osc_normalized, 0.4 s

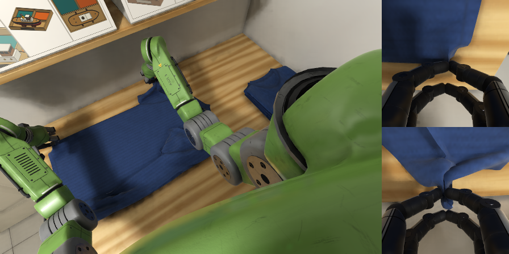R 691 -186 868, 44 0 -90, 0 100 1, 0, tips 18 -10 144, 18 6 143, -18 5 142, -18 -5 142. L 621 298 848, 39 0 -92, 0 100 0, 0, tips 18 9 145, 18 -2 142, -18 -5 143, -18 5 142. Base. Camera 90 -32 1509, 40 -24 -89, -51 -86 0

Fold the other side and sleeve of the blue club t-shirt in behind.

[-0.304, 0.000, 0.157, -0.005, -0.092, 0.000, 1.00, 0.000, 0.000, 0.000, 0.000, 0.000, 0.000, 0.000, 0.000, 0.000, 0.000, 0.000, 0.000, -0.083, -0.001, 0.066, 0.001, -0.026, 0.000, 1.00, 0.000, 0.000, 0.000, 0.000, 0.000, 0.000, 0.000, 0.000, 0.000, 0.000, 0.000, 0.000, 0.000, 0.000, 0.000]
